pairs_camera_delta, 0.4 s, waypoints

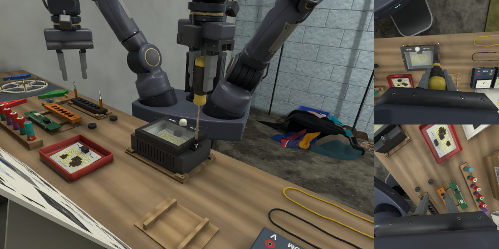R -314 -139 698, -5 90 44, -89 16 -43, 39. L 29 -87 524, -5 90 43, 69 35 -63, 29. Base. Camera 1163, 5 -90 -43

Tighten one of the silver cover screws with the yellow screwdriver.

R: position x=-1 y=-1 z=+0 rotation rx=+0.0 ry=+0.0 rz=+0.1 | L: position x=+1 y=-6 z=-2 rotation rx=+1.0 ry=-15.5 rz=-7.9 grip=-29 | base forward=+0 left=+0 turn_left=+0.0
